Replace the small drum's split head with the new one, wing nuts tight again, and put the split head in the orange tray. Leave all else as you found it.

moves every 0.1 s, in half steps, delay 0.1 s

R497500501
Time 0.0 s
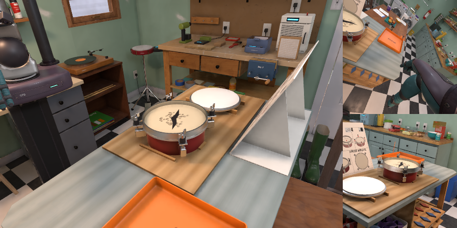C530 R393556377500600500569500427096t515488623i521606624m504606625r487607622l472604602e344463468

B502503500
B508512500
B516524500
B524535500
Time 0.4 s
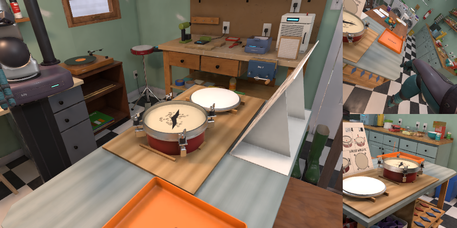C530 R395556378500600500569500427096t515488623i521606624m504606625r487607622l472604602e346463468

B530544500
B534549500
B535551500
B534550500
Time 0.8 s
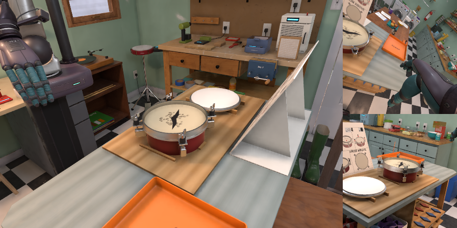C530 R419557382500600500569500428096t515488623i521606624m504606625r487607622l472604602e367463472

R498498499 B531546500
B527539501
B521530501
B513519500
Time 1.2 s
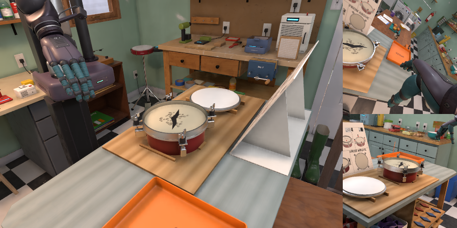C530 R442557386500600500569500428096t515488623i521606624m504606625r487607622l472604602e391463475

hold
hold
hold
hold
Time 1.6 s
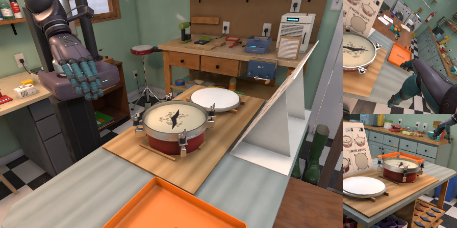C530 R445556386500600500569500427096t515488623i521606624m504606625r487607622l472604602e396463477

hold
hold
hold
hold
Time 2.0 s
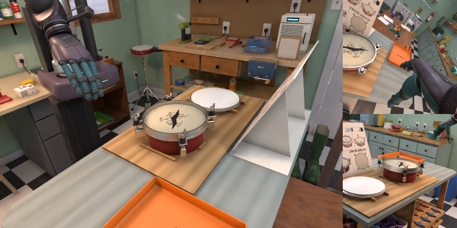C530 R445556386500600500569500428096t515488623i521606624m504606625r487607622l472604602e396463476

R513506516500492500500t500501500i500499500r500498500l500499501
R532516534500482500500t500509502i500496501m500497500r500495500l500497502
R556528559500470500500t500504501m500495500r500496500
R572538578500460500500t500514503i500491502m500496500r500495500l500496502
R583542589500454500500t501528502i500484503m500493501
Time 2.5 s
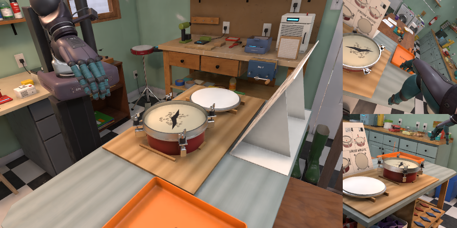C530 R450559390500600500575500433094t515494624i521602625m504603625r488602622l472602604e396463476

R586542593500454500500t500503500i500495500m500495500r500495500l500497501
R588540592501454498500t500494498m500496500r500496500l500499500
R588540592501452498500t499489497i500504498m500496499r500495500l500496502
R586538591501452498500t500498499i500499499m500495500r500496500l500496502
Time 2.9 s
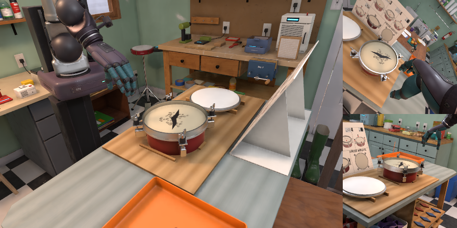C530 R464566405499600500589501455076t515504626i521593626m504597626r488597622l472598605e398463475

R586538591500452500500t500506500i500497500m500498500r500494500l501494503
R586540591500454500500t501524500i500487501m500493500
R588540592501454498500t500504500i500495500m500495500r500495500l500495502
R585538590501454498500t500499499i500497499m500495500r500496500
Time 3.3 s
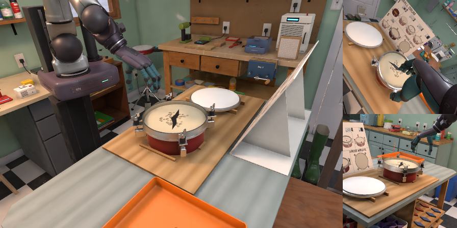C530 R478572420499600500598501481067t515509625i521589626m504592625r488591622l472593608e403464470

R579536583501456498500t500499499i500500499r500496500l500496501
R564530571501464498500t500498500m500496500r500497500l500500499
R550522557501472498500t500499500m500499500l500498500
R534514539501480498500i500499500m500497500
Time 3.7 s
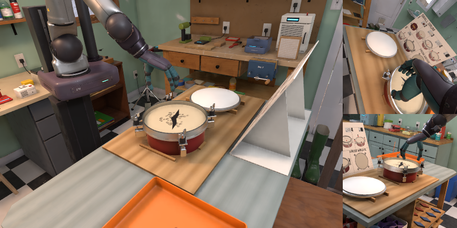C530 R492579435499600500600501506060t515511624i521585625m504587625r488586622l472588609e411466463

R521508523
R510502513500494500500
hold
hold
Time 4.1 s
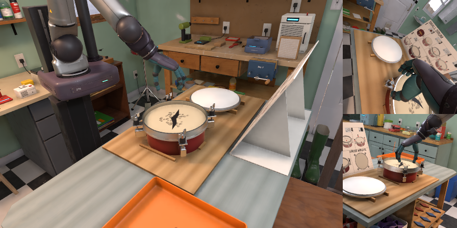C530 R497581440500600500599500515060t515509624i521585625m504584625r488585622l472587609e414467460

hold
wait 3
R494498500
hold
R494498500
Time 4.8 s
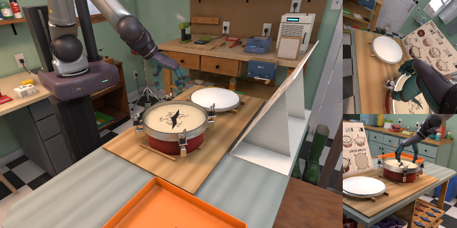C530 R497581440500600500599500516060t515509624i521585625m504584625r488585622l472587609e414467461

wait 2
Ri500501500
Rt500495501i499506501m500488496r500493499l500499500
Rt500488501i497514501m500470481r500473489l503482499
Rt500482499i495517499m501464462r502457465l506461486
Rt500484498i495513498m502474459r502465451l506455462
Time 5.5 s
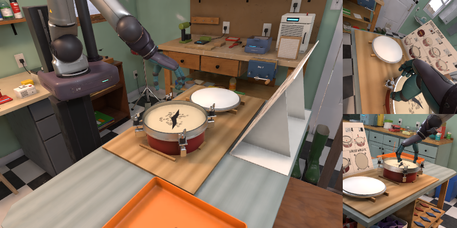C530 R497581440500600500599500516062t515503625i520592626m504569619r488574619l473581610e414467461

Ri497507498r502484459l503474454
Rl501493467
Rm501499494
Rm500500496r500500498l501500496
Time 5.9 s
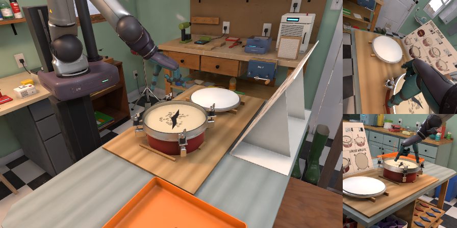C530 R497581440500600500599500516071t515488623i515605624m506543579r490540568l478538564e414467461

R496502500t500516502i500489502l501500498
R496512500t500517502
R496520500t500514501i500487501
R498524499t500509500i500489500
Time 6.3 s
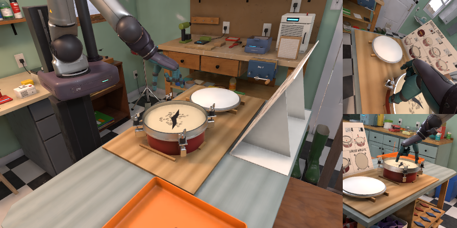C530 R497581440500600500599500516055t515500625i515596626m506543575r490540566l479539560e414467460

R498526499t500510499i500490499
R498528499t500511500i500490500
R497530501t500510500i500489500
R497530501t500510500i500488500
